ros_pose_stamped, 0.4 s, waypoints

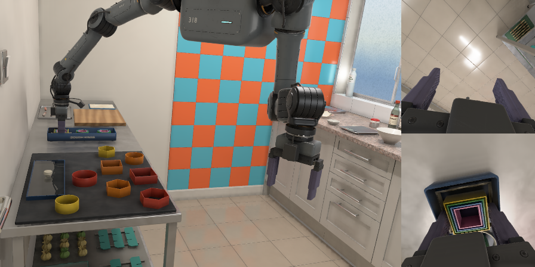R 140 -754 36, 0 0 -100, -55 -83 0, 68. L 274 421 190, 0 0 -100, 0 -100 0, 94. Base. Camera 1080 726 524, -78 -57 -26, -61 79 9
right_pose: {position: {x: 0.1401, y: -0.7545, z: 0.0358}, orientation: {x: -0.958, y: 0.287, z: -0.001, w: 0.001}}
right_gripper: {position: 0.0676}
left_pose: {position: {x: 0.2739, y: 0.4205, z: 0.1902}, orientation: {x: -1.000, y: 0.000, z: 0.000, w: 0.000}}
left_gripper: {position: 0.0940}
base: {forward: 0.0000, left: 0.0000, turn_left: 0.000}

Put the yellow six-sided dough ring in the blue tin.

right_pose: {position: {x: 0.1403, y: -0.7535, z: 0.0566}, orientation: {x: -0.958, y: 0.287, z: -0.001, w: 0.001}}
